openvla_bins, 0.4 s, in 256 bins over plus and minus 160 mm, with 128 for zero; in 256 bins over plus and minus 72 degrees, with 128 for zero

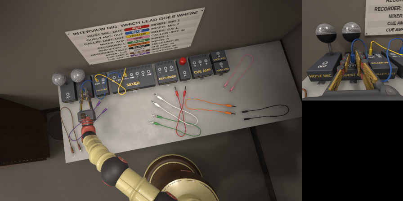R -398 -49 1261, -19 -94 28, 98 -19 4, 23. Base. Camera 1294, -1 -21 -98

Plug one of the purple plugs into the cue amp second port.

130 137 123 128 128 128 44 128 128 128
